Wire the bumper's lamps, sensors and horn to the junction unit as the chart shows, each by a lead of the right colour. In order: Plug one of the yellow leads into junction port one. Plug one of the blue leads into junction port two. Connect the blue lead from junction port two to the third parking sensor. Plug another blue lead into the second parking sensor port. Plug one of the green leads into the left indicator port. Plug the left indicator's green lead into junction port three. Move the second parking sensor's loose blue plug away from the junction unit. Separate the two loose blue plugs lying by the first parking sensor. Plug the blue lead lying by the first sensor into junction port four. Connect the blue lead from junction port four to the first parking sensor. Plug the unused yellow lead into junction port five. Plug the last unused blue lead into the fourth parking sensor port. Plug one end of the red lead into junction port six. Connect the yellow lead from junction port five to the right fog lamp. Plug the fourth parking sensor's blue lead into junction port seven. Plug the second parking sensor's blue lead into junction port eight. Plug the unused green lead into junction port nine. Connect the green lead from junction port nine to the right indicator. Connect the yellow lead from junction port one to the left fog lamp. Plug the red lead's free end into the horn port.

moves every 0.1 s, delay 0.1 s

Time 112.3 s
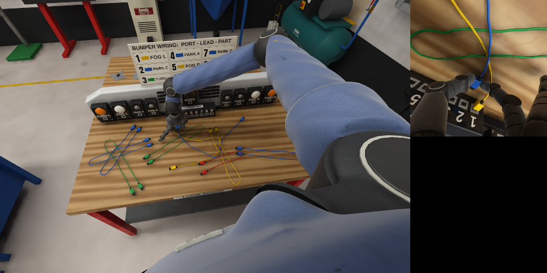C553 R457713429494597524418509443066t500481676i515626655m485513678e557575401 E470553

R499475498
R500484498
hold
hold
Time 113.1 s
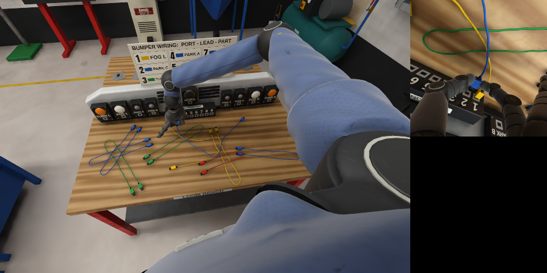C553 R457705429495597524418509443066t500481676i515626655m485513678e559570402 E470553

R507508506503500500500
R508510508503500500500
R508509508503501500500
hold
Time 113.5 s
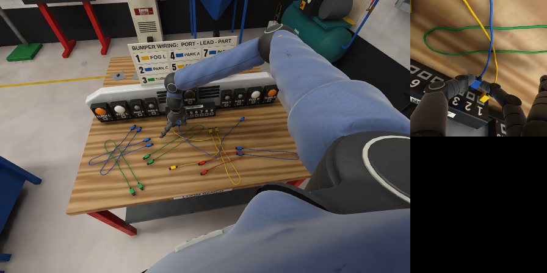C553 R460709432495596527418511443066t500481676i515626655m485513678e560571402 E470553

R501500500501500500500
hold
hold
R495498502501499500500
R490498506502499499500
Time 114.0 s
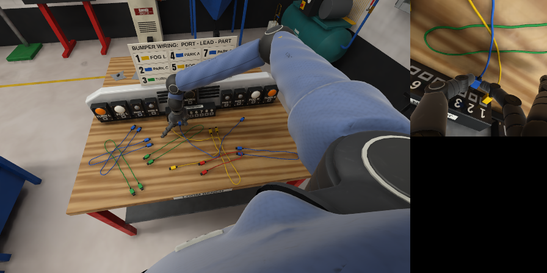C553 R461710433495596528418512444066t500481676i515626655m485513678e560572402 E470553

R487498508502499499500
R487498508501499499500e485499501
R491498508501499500500
R496497506
